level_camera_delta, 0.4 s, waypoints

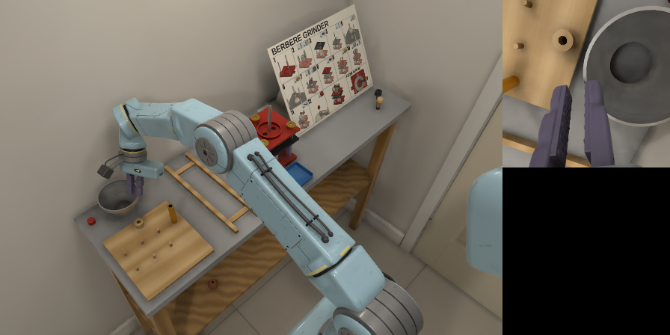R -307 809 652, -12 91 -40, -96 0 28, 13. Base. Camera 1705, 0 74 67, 100 0 0

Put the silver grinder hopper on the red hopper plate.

R497504498500500500501 B500500500
